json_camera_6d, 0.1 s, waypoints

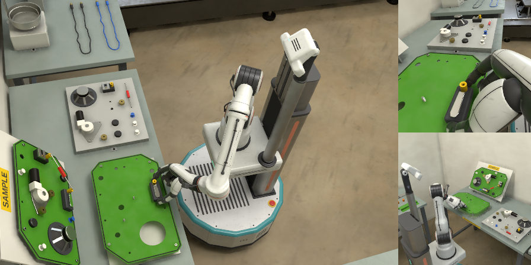R -164 230 1747, -70 56 45, -29 -79 54, 54, tips 23 16 177, 23 117 178, 9 64 89, -14 61 80, -31 59 72. Base. Camera 1601, 9 -59 -80
{"arm": {"position": [-0.164, 0.230, 1.747], "rotation": [-0.656, -0.253, -0.711, -0.286, -0.788, 0.545], "gripper": 0.054, "thumb": [0.023, 0.016, 0.177], "index": [0.023, 0.117, 0.178], "middle": [0.009, 0.064, 0.089], "ring": [-0.014, 0.061, 0.080], "little": [-0.031, 0.059, 0.072]}, "base": [0.000, 0.000, 0.000]}

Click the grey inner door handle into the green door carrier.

{"arm": {"position": [-0.166, 0.230, 1.746], "rotation": [-0.667, -0.245, -0.703, -0.288, -0.786, 0.547], "gripper": 0.057, "thumb": [0.023, 0.013, 0.177], "index": [0.022, 0.119, 0.178], "middle": [0.009, 0.064, 0.090], "ring": [-0.014, 0.061, 0.079], "little": [-0.031, 0.059, 0.072]}, "base": [0.000, 0.000, 0.000]}
